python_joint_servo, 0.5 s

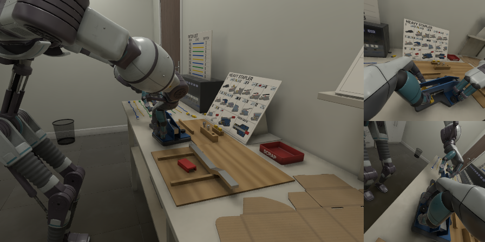R joints 117 58 -120 107 125 -47 -80, 576 -210 43, 0 2 -100, -25 97 2, 34, tips 21 31 153, 34 85 155, 9 85 155. L joints 84 54 -92 134 8 -53 128, 560 -3 103, 11 -69 -71, -99 -16 0, 17, tips 21 -32 153, 23 -84 155, 9 -55 93. Torso joints 467. Camera 534 -1143 385, 14 95 -30, 99 -14 0
right.servo_j([2.040, 1.006, -2.086, 1.859, 2.190, -0.827, -1.391])
right.gripper.move(0.034)
right.move_thumb(0.021, 0.031, 0.153)
right.move_index(0.034, 0.085, 0.155)
right.move_middle(0.009, 0.085, 0.155)
left.servo_j([1.466, 0.939, -1.610, 2.346, 0.132, -0.933, 2.236])
left.gripper.move(0.017)
left.move_thumb(0.021, -0.032, 0.153)
left.move_index(0.023, -0.084, 0.155)
left.move_middle(0.009, -0.055, 0.093)
torso.move(0.467)

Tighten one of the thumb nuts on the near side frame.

right.servo_j([2.021, 0.939, -2.055, 1.795, 2.221, -1.010, -1.615])
right.move_index(0.033, 0.085, 0.155)
right.move_middle(0.009, 0.086, 0.155)
left.servo_j([1.465, 0.939, -1.609, 2.346, 0.131, -0.932, 2.236])
left.move_thumb(0.021, -0.031, 0.153)
left.move_index(0.023, -0.084, 0.154)
